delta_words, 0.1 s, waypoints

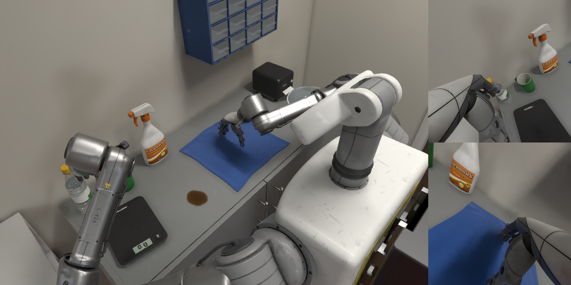R 1 867 967, 0 100 0, -69 0 73, 88, tips 10 -1 134, 25 104 135, 6 103 135, -11 104 131. L -381 662 580, 0 100 0, 70 0 -71, 104, tips 9 10 133, 25 -112 135, 7 -113 135, -11 -113 131. Camera 917, -6 67 74, 100 8 0

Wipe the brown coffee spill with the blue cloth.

R left 1 down 37 tipaway 0 open 1t500500500m500501500r500501500 L right 0
